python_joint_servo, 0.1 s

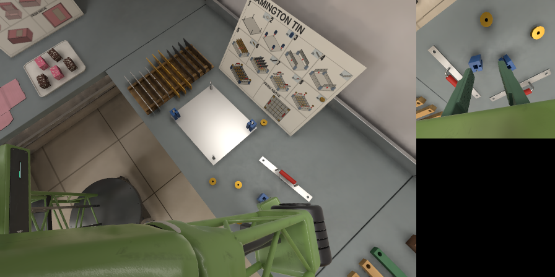R joints 17 51 95 1 35 -24, 886 -248 937, 0 1 -100, -12 99 1, 46. Torso joints 755. Base. Camera 778 -158 1556, 3 32 -95, 95 -32 -7
arm.servo_j([0.293, 0.891, 1.651, 0.011, 0.604, -0.425])
arm.gripper.move(0.046)
torso.move(0.755)
base.move(0.000, 0.000, 0.000)

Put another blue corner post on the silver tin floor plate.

arm.servo_j([0.314, 0.935, 1.616, 0.007, 0.592, -0.443])
